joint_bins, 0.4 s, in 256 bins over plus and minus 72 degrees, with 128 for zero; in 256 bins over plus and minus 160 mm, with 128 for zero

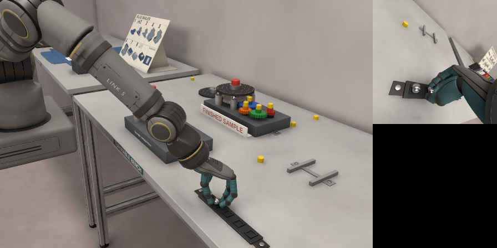R joints 83 55 31 90 -19 9 -19, 384 -434 20, 0 0 -100, 84 -55 0, 12, tips 13 24 104, 18 50 106, 4 48 105. Torso joints 576. Base. Camera 15 -911 457, 47 79 -40, 86 -52 0

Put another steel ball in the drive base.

129 125 129 129 128 129 128 0 128 128 128 128 128 128 128 126 127 128 128 128 128
